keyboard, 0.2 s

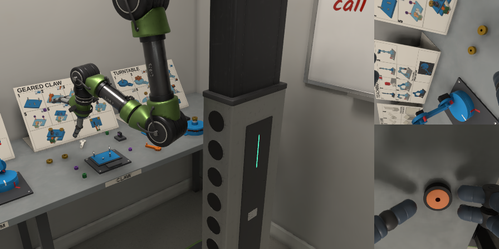R 252 678 1626, 0 100 0, 82 0 -57, 40, tips 0 -29 129, 12 29 131, -12 28 131. L -464 470 1178, -68 56 47, 46 83 -32, 126, tips 0 75 145, 12 -74 147, -12 -74 147. Base. Camera 692, 0 39 92, 100 1 0

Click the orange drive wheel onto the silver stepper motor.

R> f6
